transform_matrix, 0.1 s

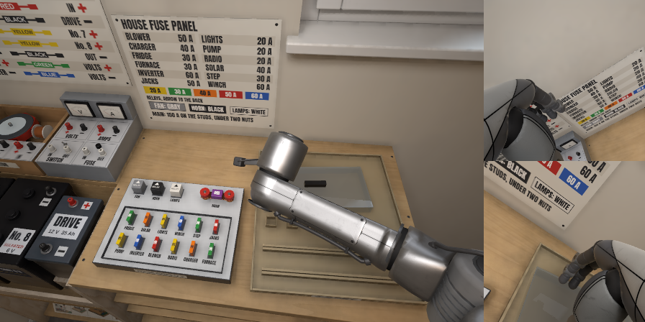R 719 -249 107, -1 -1 -100, 98 -20 0, 67, tips 12 9 134, 25 90 136, 7 93 136, -11 43 71. L 688 69 619, 0 0 -100, -100 0 0, 104, tips 9 10 133, 25 -112 135, 7 -113 135, -11 -113 131. Base. Camera 257 -187 711, 65 4 -76, 2 -100 -3
right matrix: 0.199 0.980 -0.006 0.719 0.980 -0.199 -0.008 -0.249 -0.009 -0.004 -1.000 0.107; gripper: 0.067; thumb: 0.012 0.009 0.134; index: 0.025 0.090 0.136; middle: 0.007 0.093 0.136; ring: -0.011 0.043 0.071
left matrix: 0.000 -1.000 -0.002 0.688 -1.000 0.000 0.001 0.069 -0.001 0.002 -1.000 0.619; gripper: 0.104; thumb: 0.009 0.010 0.133; index: 0.025 -0.112 0.135; middle: 0.007 -0.113 0.135; ring: -0.011 -0.113 0.131
base: 0.000 0.000 0.000

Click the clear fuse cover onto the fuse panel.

right matrix: 0.104 0.995 -0.006 0.726 0.995 -0.104 -0.007 -0.284 -0.008 -0.005 -1.000 0.107; gripper: 0.052; thumb: 0.014 0.019 0.134; index: 0.025 0.086 0.136; middle: 0.007 0.082 0.136
